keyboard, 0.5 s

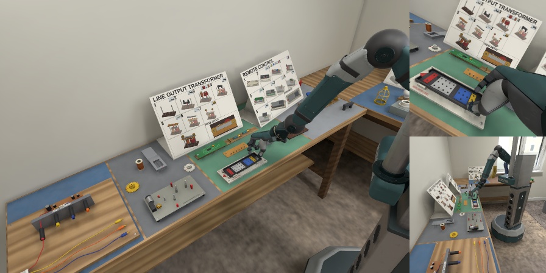R 165 739 811, -29 94 -18, -54 -1 84, 17, tips 15 23 125, 15 68 126, 6 43 74. Base. Camera 785, -4 61 79, 100 6 0

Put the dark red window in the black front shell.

> r14 x2 thumb 0 4 0 index 0 -1 0
